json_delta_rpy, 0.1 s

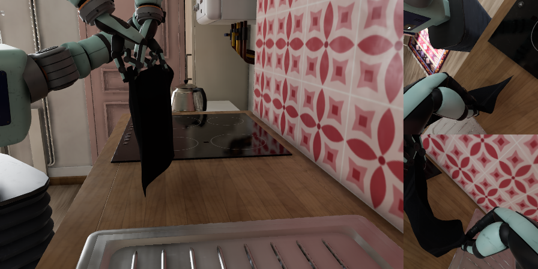R 445 185 259, -3 -3 -100, 76 64 -5, 0, tips 10 33 104, 14 43 104, 5 38 52. L 374 344 257, 60 25 -76, 43 70 57, 0, tips 8 -35 104, 15 -40 105, 5 -38 53. Camera 955 -233 323, -60 75 -27, 78 62 0

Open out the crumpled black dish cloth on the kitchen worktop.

{"right": {"position": {"x": -0.1, "y": 1.0, "z": -0.1}, "rotation": {"roll": -0.1, "pitch": -0.3, "yaw": 0.7}}}
